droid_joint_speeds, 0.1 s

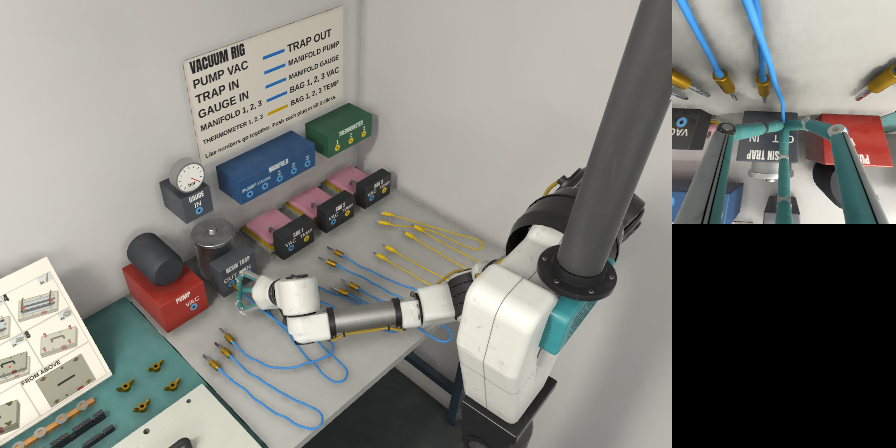R joints 24 10 -55 79 -25 -60 8, 700 -32 44, 80 -7 -59, 35 86 37, 0, tips 0 -8 198, 6 3 198, -4 2 198. Torso joints 532. Base. Camera -149 555 1101, 51 -57 -64, -74 -67 0

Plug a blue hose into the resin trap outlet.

[0.03, -0.02, 0.01, -0.06, 0.02, 0.03, 0.00, 1.00, 0.000, 0.000, 0.000, 0.000, 0.000, 0.000, 0.000, 0.000, 0.000, 0.000, 0.000, 0.000, 0.00]
